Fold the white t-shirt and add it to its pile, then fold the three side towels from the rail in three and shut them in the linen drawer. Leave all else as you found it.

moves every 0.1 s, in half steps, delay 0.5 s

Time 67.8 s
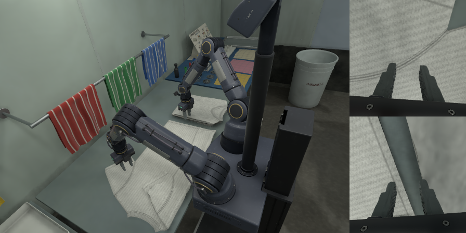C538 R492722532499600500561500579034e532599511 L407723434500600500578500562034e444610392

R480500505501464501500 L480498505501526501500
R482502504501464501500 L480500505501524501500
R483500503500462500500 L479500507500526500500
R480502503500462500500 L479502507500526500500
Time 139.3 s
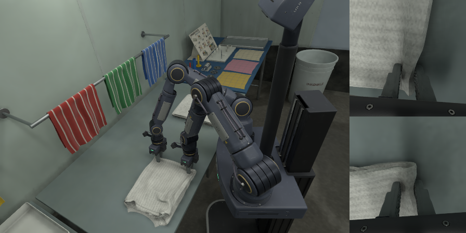C538 R448735453494599489548512587014e487608472 L490735430494599489547512587014e513603417

hold
hold
hold
R504502501501500499500 L503500497
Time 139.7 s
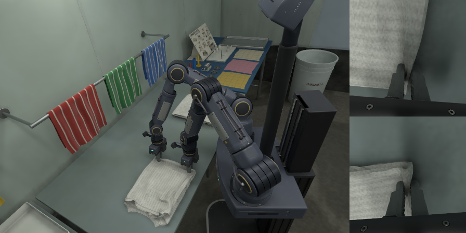C538 R448735453494599489548513587008e487608472 L490735430494599489547512587009e513603417

R504498501 L503498497501500499500
R504492501504500499500 L504490499
R503482500504500499500 L504482499503502497500
R501470499506500497500 L503474497503502497500
R500460497506500497500 L501464496504500499500
R496452490506500497500 L499452493506500497500
R494444489 L496442487506500497500
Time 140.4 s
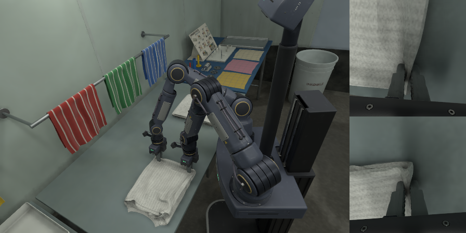C538 R448734453494599489548512587008e487608472 L490734430495599490547511587009e513603416

R493436484504500499500 L493436484504500496500
R493430482506500497500 L493432482503500497500
R493432479506500497500 L493432482504500499500
R493430479506500497500 L495432480504500499500
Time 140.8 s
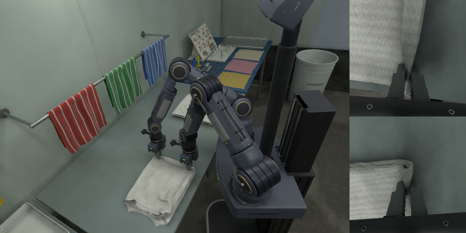C538 R448729453496600493548508587007e490604470 L490730430496600492548509587008e513599412

R493430482506500497500 L495432480504500496500
R495430483 L493430482504500496500
R492428480503500497500 L492430480
R492430477 L492432480501500499500
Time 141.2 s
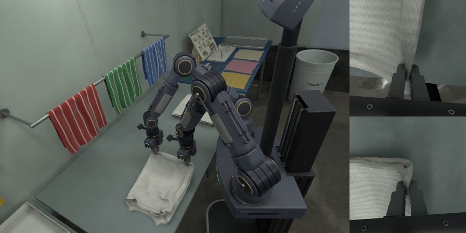C538 R446717451498600496548505587007e495597467 L489717428498600495548505587008e514590400

R492430477 L487432479
R490434479 L487434479
R489432477 L489432477
R492432474 L490430479
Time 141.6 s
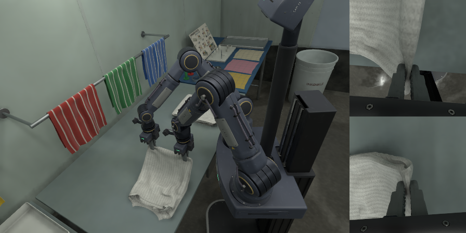C538 R445702447499600499548501587007e501591464 L487702424500600499549501587008e517582386

R492432474 L492430477
R490432476 L493432479500500500500
R489430477 L492430480
R490432479 L492430480
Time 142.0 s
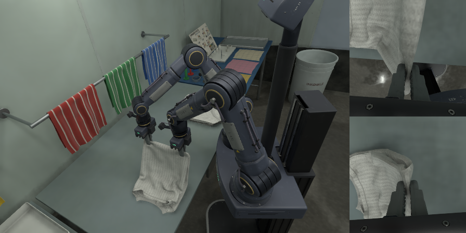C538 R442687442500600500549500587007e506588463 L484687419501600500549500587008e522577375

R492434480 L493434482
R493434482 L496438482
R495436483 L496440482
R497440486 L497440483
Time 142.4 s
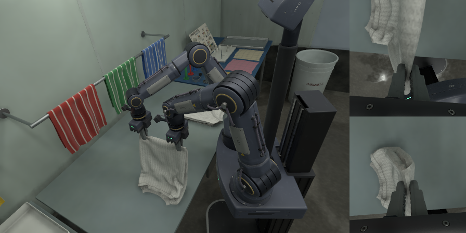C538 R440674438500600500549500587007e509586462 L482674415501600500549500587008e527574366

R497442486 L496442484
R499446487503502500500 L496444487
R503450492503504500500 L497450486500504500500
R510458496500508500500 L499458484500510500500
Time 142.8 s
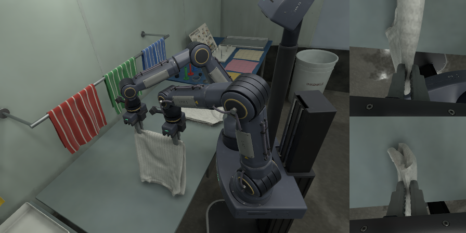C538 R438659433500600500548500587007e510585460 L480659411501600500549500587008e531573359

R518466502499516501500 L502468482500516500500
R527476505500522500500 L503476480500520500500
R532482507500524500500 L504484479500524500500
R537484509500526500500 L504486479499528501500
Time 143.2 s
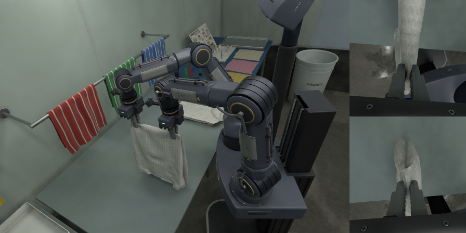C538 R437647430500600501549499587007e510585458 L479647408501600500549500587008e534573354

R538486510500528500500 L504488479499528501500
R538488510500528500500 L504488479500528500500
R539488512500528500500 L504488479500528500500
R539488512500528500500 L506488477500528500500
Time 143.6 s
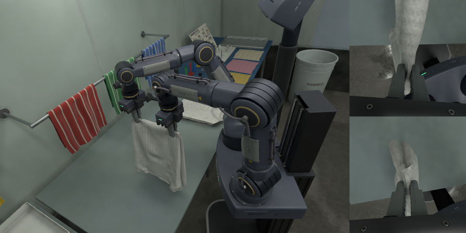C538 R441641430500600501559499581007e513583458 L479641404501600500559499581008e535573351

R541490510500528500500 L506488477500528500500
R540492509500528500500 L504490479500528500500
R540490509500528500500 L504490482500528500500
R542490506500528500500 L506492486500528500500
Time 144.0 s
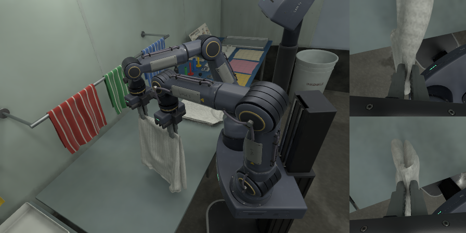C538 R448639432500600500574500568007e520579461 L479639399500600500574500568008e537573347

R547494505500528500500 L506494489500528500500
R548496503500528500500 L506496492500528500500
R548498506501528499500 L507496493500528500500
R549496505501528499500 L507496493500528500500
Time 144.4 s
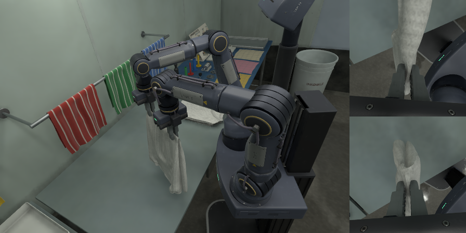C538 R456637434500600500586500551007e527576464 L480637395500600500586500551008e539574344

R551496503500528500500 L506496494500528500500
R552494505500528500500 L504496493500528500500
R549496505500528500500 L506496494499526501500
R551496503500528500500 L507496493499528501500
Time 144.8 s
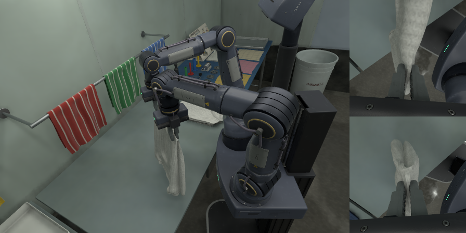C538 R465636435500600500594500533007e535574468 L480636392501600500594499533008e540574342

R545498503500524500500 L506496494500526500500
R540498503500520500500 L504498493500522500500
R528498500500516500500 L503498497500514500500
R520496500500510500500 L503498497500508500500
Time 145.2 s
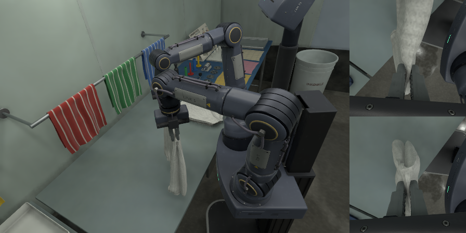C538 R474636436500600501599499516007e542573473 L481635391501600500599499516008e541574341

hold
R506498500 L503498500501502501500
hold
hold
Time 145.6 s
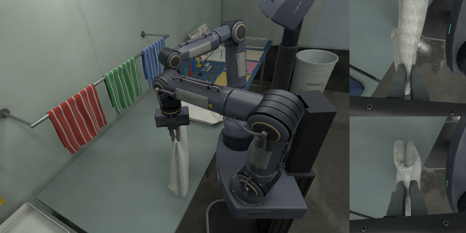C538 R483635437500600500600500499007e549573478 L482635390501600500600499498008e541574340

hold
hold
hold
R504498501 L504498501
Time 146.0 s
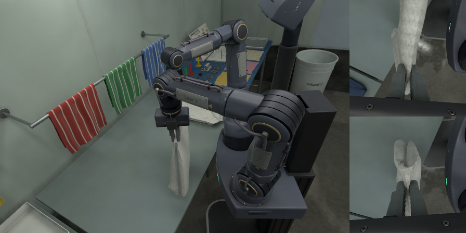C538 R485635437500600500600500494007e550573480 L482635390500600500600500494008e542574339

hold
hold
hold
hold
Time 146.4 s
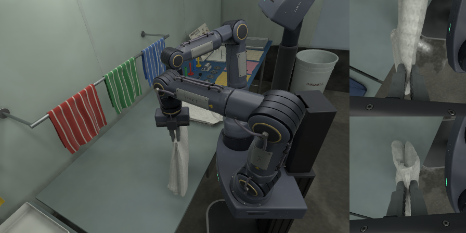C538 R485635437500600500600500494007e550573480 L482635390500600500600500494008e542574339

hold
hold
hold
hold
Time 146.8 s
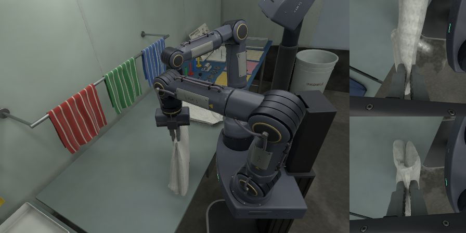C538 R485635437500600500600500494007e550573480 L482635390500600500600500494008e542574339

hold
hold
hold
hold
hold
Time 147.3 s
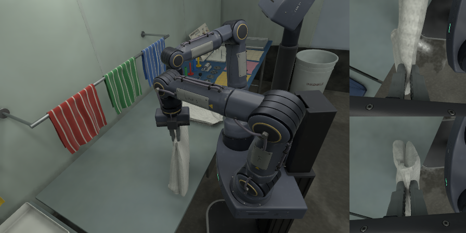C538 R485635437500600500600500494007e550573480 L482635390500600500600500494008e542574339

hold
B499496498
B498489493
B496479488
B494470482
B492461478
B490453473
B488447469
B487441465
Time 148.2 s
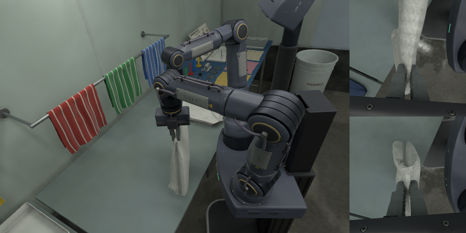C538 R485635439500600501600500494007e551573482 L482635392500600501600500494008e542574341

B486437463
B485431460
B484428458
B484429458
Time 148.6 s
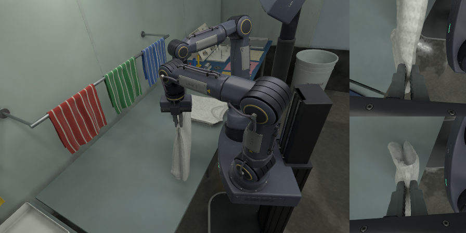C538 R492635459500600500599500487007e560573498 L486635412500600501599500487008e542574358

B484430458
B484430458
B484431460
B485436462
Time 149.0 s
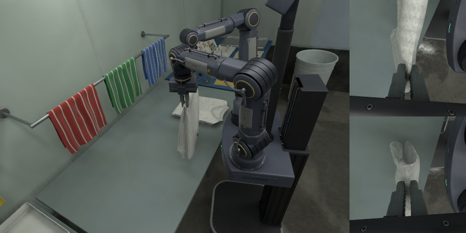C538 R503635487501600501598500478007e577573524 L492635441500600501598500478008e544574386

B487441465
B489448469
L497500494 B491454473
L500500497 B492462478
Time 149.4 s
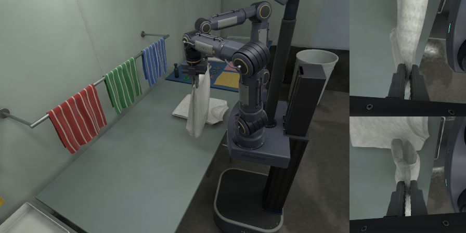C538 R524635528500600500594500465007e599573550 L508635484500600500594500465008e550574418

B494470483
B496479488
B498490494
hold
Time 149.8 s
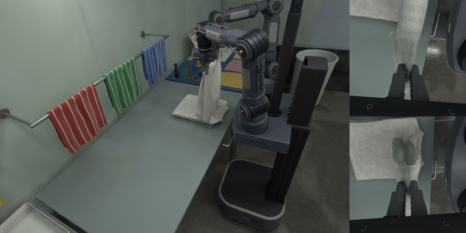C538 R544635557500600500590500456007e621573571 L523635514500600500590500456008e559574444

hold
hold
hold
hold
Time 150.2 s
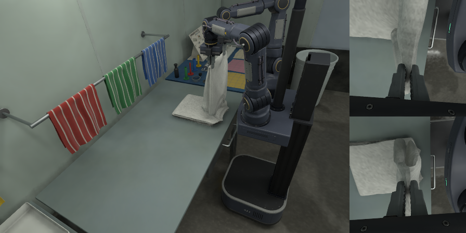C538 R556635571500600500587500451007e633573580 L533635530500600500587500451007e564574457

hold
hold
hold
hold
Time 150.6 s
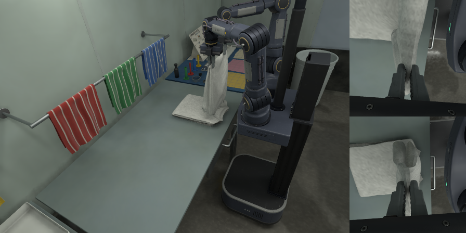C538 R556635571501600500587500451007e633573581 L533635529500600500587500451007e564574458

hold
hold
hold
hold
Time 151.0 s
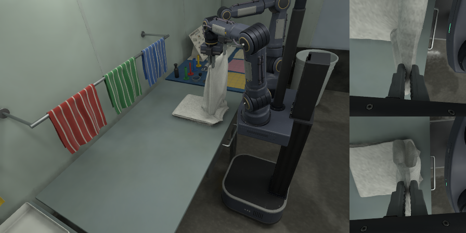C538 R556635571500600500587500451007e633573581 L533635530500600500587500451007e564574458

hold
hold
hold
hold
hold
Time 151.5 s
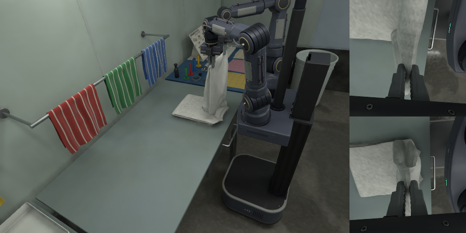C538 R556635571500600500587500451007e633573581 L533635530500600500587500451007e564574458

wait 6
R507500496 L509500494
R514500492 L514500489
R526502483 L524502482
R534504478 L531504475
R540504472 L538506471
R544506471 L544508468
R546510469 L547512468
R544514471500498500500 L546514472
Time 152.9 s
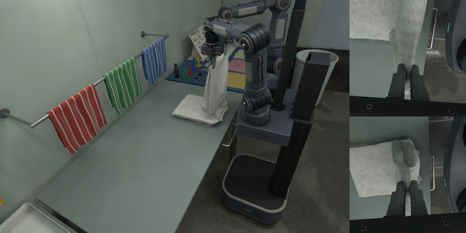C538 R557635570501600500587500451007e634573581 L534635529500600500587500451007e565575457

R536518476 L537520478
R526524486 L527524485
R511530494 L511530494500498500500
R497534503 L497532503
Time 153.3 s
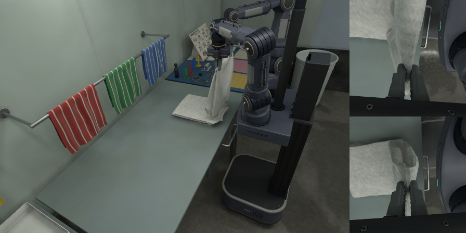C538 R566637564500600500587500451007e640575584 L542637523500600500587500451007e567576449

R483534511 L483534508
R474532517 L473532512
R469530517 L467530515
R464528518 L463528519499502499500
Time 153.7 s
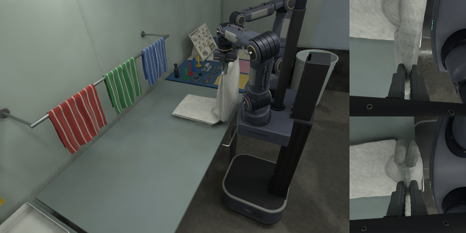C538 R572641560500600500588500452007e645576587 L548641519500600500587500451007e569578443

R459524521499500499500 L460526522
R456522526497500497500 L457522525499500499500
R454520528497500497500 L455520525497500497500
R456520526 L455518525499500496500
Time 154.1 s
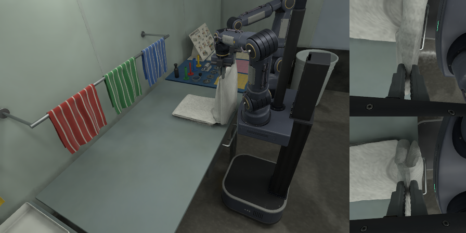C538 R569648562500600500588500452007e642575585 L546648520500600500588500452007e568577446

R457522525499502496500 L456520524499500496500
R457526525 L457524522
R459530524499500496500 L459530524497500497500
R459532524497500497500 L462534524497500497500
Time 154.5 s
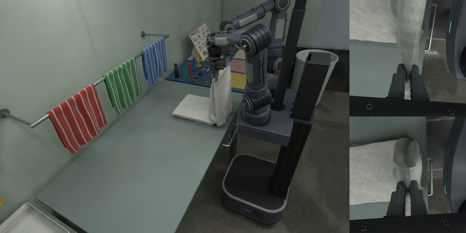C538 R559654567502600499588497452007e633573581 L536654526502600499588498452007e565575455

R460536522497500497500 L462538524499500496500
R460540522497500497500 L462540524
R466538519 L466538519499500499500
R472532514499500499500 L472532514499500499500
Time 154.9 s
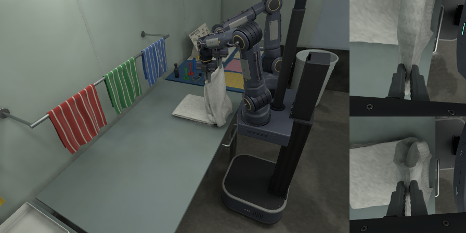C538 R550659573505600498587494452007e621573578 L526659531505600497587495452007e560574466

R480522508 L479524513499500499500
R486514506 L486514508e490506527
hold
L503500500
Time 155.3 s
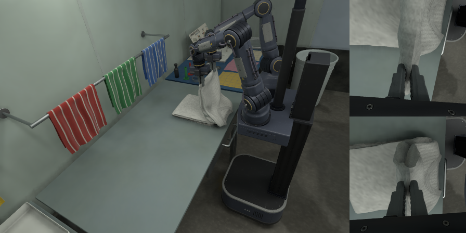C538 R541667578508600495587491452007e609575576 L518668536508600496587491452007e553576477

hold
hold
L500498500
hold
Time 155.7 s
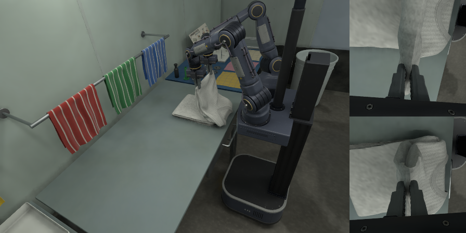C538 R537672580509599495587490452007e601578576 L513672538509599495587490452007e549578484

hold
hold
hold
hold
hold
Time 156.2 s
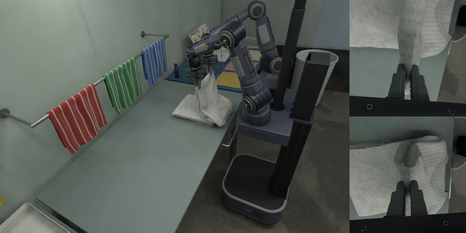C538 R537672580509600495587490452007e601578576 L513672538509600495587490452007e549578485

hold
R497504503500500497500 L499502501
R491510506 L493508504500502497500
R483520508 L483518508
R476528512499500499500 L476526512499500496500
R470536518497500497500 L470532515
R463540522497502497500 L464538518497500497500
R460542522499502496500 L462540521497502497500
R460542522499500496500 L460542519499500496500
